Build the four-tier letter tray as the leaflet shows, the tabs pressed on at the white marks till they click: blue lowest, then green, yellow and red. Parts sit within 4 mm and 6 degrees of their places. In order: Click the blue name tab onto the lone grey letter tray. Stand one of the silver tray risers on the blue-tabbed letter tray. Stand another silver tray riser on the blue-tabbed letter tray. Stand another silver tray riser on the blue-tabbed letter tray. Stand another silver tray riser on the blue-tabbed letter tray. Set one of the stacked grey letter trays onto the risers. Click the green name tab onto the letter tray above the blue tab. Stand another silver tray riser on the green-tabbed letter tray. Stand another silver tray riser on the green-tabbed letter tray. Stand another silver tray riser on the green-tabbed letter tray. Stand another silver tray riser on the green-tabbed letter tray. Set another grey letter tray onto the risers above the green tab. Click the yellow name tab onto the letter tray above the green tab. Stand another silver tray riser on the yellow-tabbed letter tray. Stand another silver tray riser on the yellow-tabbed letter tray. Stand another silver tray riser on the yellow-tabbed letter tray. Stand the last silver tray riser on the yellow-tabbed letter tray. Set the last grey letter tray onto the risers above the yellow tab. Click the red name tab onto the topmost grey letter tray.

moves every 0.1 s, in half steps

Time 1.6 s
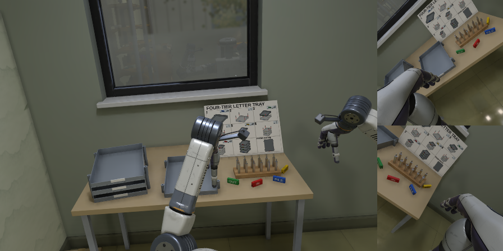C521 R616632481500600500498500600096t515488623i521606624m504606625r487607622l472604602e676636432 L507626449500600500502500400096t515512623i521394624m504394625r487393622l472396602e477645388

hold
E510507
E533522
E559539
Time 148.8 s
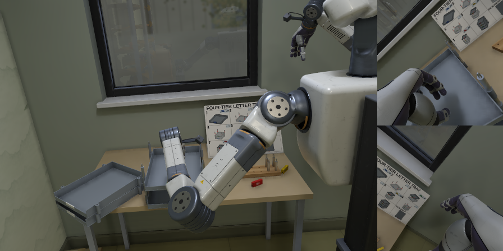C521 R615557568500600500498500600096t515488623i521606624m504606625r487607622l472604602e675560518 L478647511500598518497518402024t515472624i524434625m506434625r490460566l479460559e490623400

hold
L500500500
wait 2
Lt500501501i500498501
Lt500509502i500489502m500494501r500501505l501500501
Lt500523502i499475502m500481503r499497526l501502514
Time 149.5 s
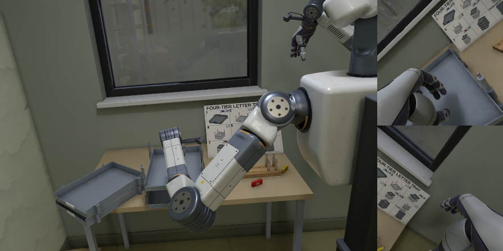C521 R615557568500600500498500600096t515488623i521606624m504606625r487607622l472604602e675560518 L478647511500598518497518402029t515475625i524430627m506433625r490461567l479461560e490623400

Lt500532500i498470500m499470502r496471551l499490538
Lt501528497i497473496m498469499r497444548l494458546
Lt500518496m498479497r499444527l493437527
Lt500509498m499489498r501465505l494452506
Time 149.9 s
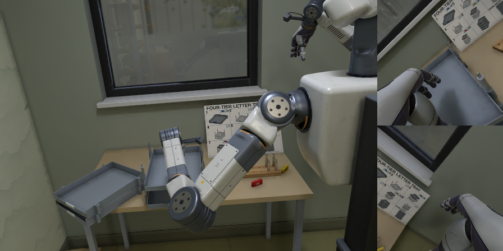C521 R615557568500600500498500600096t515488623i521606624m504606625r487607622l472604602e675560518 L478647511500598518497518402096t515508624i521396625m504398626r487412624l474423610e490623400

Lr501482498l499477494
Lr500490498l500490495
hold
L496494499500498500500t500489502i500517502m500512500r500511499l500511504
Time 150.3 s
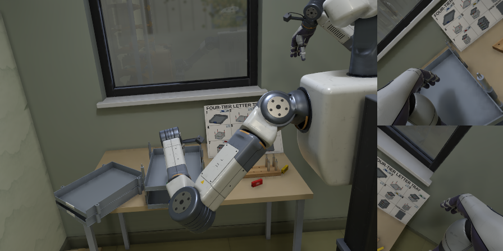C521 R615557568500600500498500600096t515488623i521606624m504606625r487607622l472604602e675560518 L478647511500598518497518402096t515512623i521394624m504394625r488393622l473398604e490623400

L488486499500496500500t500484502r500512500l500510505
L464476499504486501500t500486501i500514501m500511500r500511500l500510504
L428472498512472501500t500490500i500510500m500512500r500512500l499511500
L401474499516460502500t500491500i500510500m500512500r500512500
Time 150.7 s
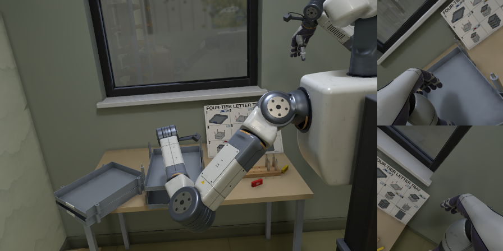C521 R615557568500600500498500600096t515488623i521606624m504606625r487607622l472604602e675560518 L471643511497598521507521403069t515496625i521414626m504409626r488409622l473414610e491623400

L389482498516454502500t500490500i500510500m500512500r500511500l500508499
L386486498517454504500t500491500i500511500m500512500r500512500l500510500
L385488497518454505500t500492500i500513500m500512500r500512500l500513500
L386492498517454507500t500491500i500513500m500512500r500512500
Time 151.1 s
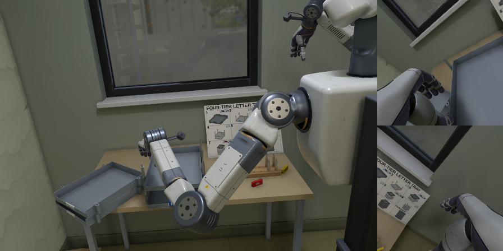C521 R615557568500600500498500600096t515488623i521606624m504606625r487607622l472604602e675560518 L448640511487594530535533412043t515484625i521428626m504425626r488425622l472429609e493628403

L386498498516452509500t500490500i500507500m500512500r500511500
L387510501515454510500t500488499i500504499m500506499r500505500
L391528502514456512500t500494499m500504499r500504500
L400550500511458512500t500495500
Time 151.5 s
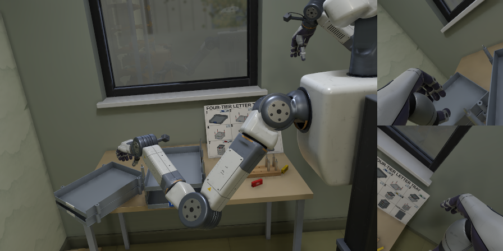C521 R615557568500600500498500600096t515488623i521606624m504606625r487607622l472604602e675560518 L425641510472590534558544431021t515472624i521436625m504435625r488434622l472434609e496634412

L414572501509464511500t500498499i500503500
L436592501506472509500t500498500i500500501
L457604502505480506500t500496499i500502500m500501500
L477600501502488504500t500501501i500499500m500499501
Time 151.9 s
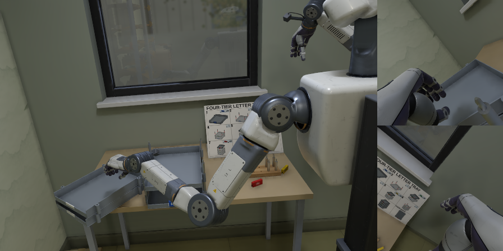C521 R615557568500600500498500600096t515488623i521606624m504606625r487607622l472604602e675560518 L410658510461587531568550447017t515469624i521437626m504437625r488436622l472434609e502641423

L490580500t500500501m500500501
L497550500500498503500
L500524500
hold
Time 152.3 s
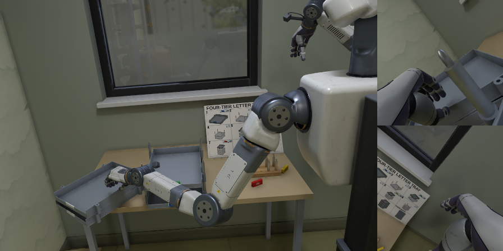C521 R615557568500600500498500600096t515488623i521606624m504606625r487607622l472604602e675560518 L409669510459586531569551449018t515470625i521437626m504436626r488436622l472434609e505644427

hold
hold
L497500500
L496504499
L496522499
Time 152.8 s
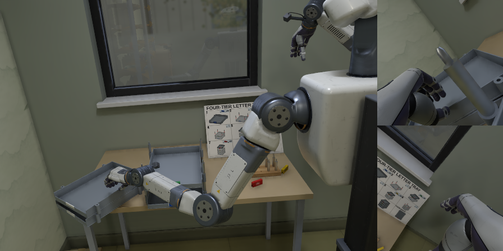C521 R615557568500600500498500600096t515488623i521606624m504606625r487607622l472604602e675560518 L408670510459586531569552449018t515469625i521437626m504436626r488436622l472434609e505643427

L498544499
L500556500
L500550500
L500532500
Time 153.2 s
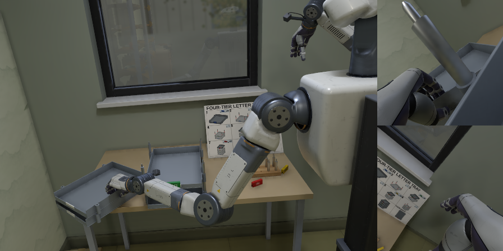C521 R615557568500600500498500600096t515488623i521606624m504606625r487607622l472604602e675560518 L408679510459586531569552449018t515469625i521437626m504436626r488436622l472434609e506644428

hold
hold
hold
Lt500493500i500505500m500506500r500505500l500505500
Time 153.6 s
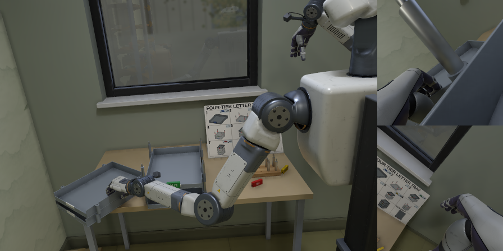C521 R615557568500600500498500600096t515488623i521606624m504606625r487607622l472604602e675560518 L408681510459586531569552449017t515469625i521437626m504437626r488436622l472434609e506644429

hold
Lt500493500i500506500m500506500r500506500l500505500
Lt500498499i500506499m500506499r500506500l501500500
Li500506500m500506500r500506500
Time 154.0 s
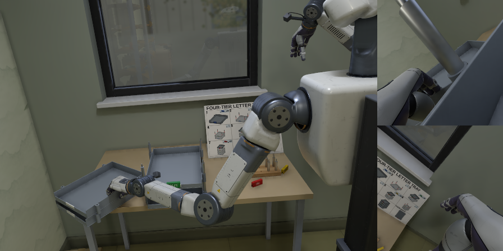C521 R615557568500600500498500600096t515488623i521606624m504606625r487607622l472604602e675560518 L408681510459586531569551449006t515465625i521443626m504444626r488443622l472438609e506644428

Li500501500m500506500r500506500
Lt501488497i499504498m500501499l500501500
Lt502477492i499510495m500502497r500503499
Lt503470488i499513494m500504496r500505498l500501500
L500500500500500500500t503473488i499511495m500506496r501506497l500502499
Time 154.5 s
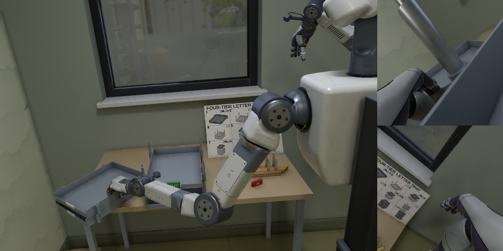C521 R615557568500600500498500600096t515488623i521606624m504606625r487607622l472604602e675560518 L408681510459586530569551448000t515462624i521446624m504447625r487446623l472437609e506644428

Ll500503499
L500498500i500510496r501507497
L500492500t503475489m501506497r501506497l501502500
L500484500
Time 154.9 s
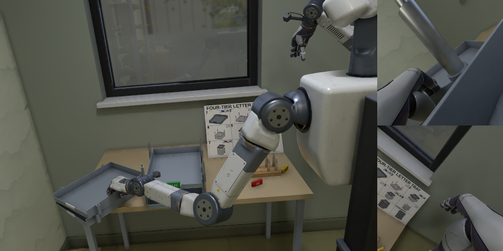C521 R615557568500600500498500600096t515488623i521606624m504606625r487607622l472604602e675560518 L408681510460587530569550448000t515461624i521446624m504447624r487447622l473439609e506644428

L497470500
L500458500
L500450500
L502452501i499513495m500505498
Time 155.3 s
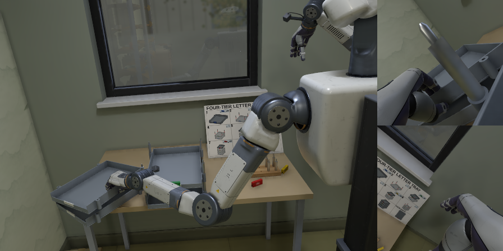C521 R615557568500600500498500600096t515488623i521606624m504606625r487607622l472604602e675560518 L408673510460587530569550448000t516461624i521445625m504447624r488447622l473440609e505643427

L500468500504500505500
hold
L501496498
hold
hold
